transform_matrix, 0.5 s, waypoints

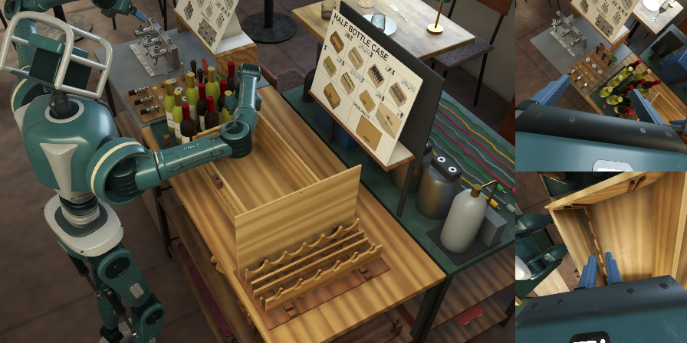R 524 -139 246, -21 6 -98, 94 -27 -22, 17. L 432 285 527, 61 22 -76, 34 -94 0, 110. Base. Camera -400 -1208 1483, 48 51 -72, 72 -69 0
right matrix: 0.282 0.937 -0.208 0.524 0.959 -0.274 0.065 -0.139 0.003 -0.218 -0.976 0.246; gripper: 0.017
left matrix: 0.718 0.344 0.605 0.432 0.263 -0.939 0.222 0.285 0.645 0.000 -0.764 0.527; gripper: 0.110
base: 0.000 0.000 0.000

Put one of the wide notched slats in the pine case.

right matrix: 0.664 0.742 -0.096 0.502 0.745 -0.645 0.168 -0.315 0.063 -0.183 -0.981 0.319
left matrix: 0.718 0.345 0.605 0.432 0.263 -0.939 0.223 0.285 0.645 -0.001 -0.764 0.527
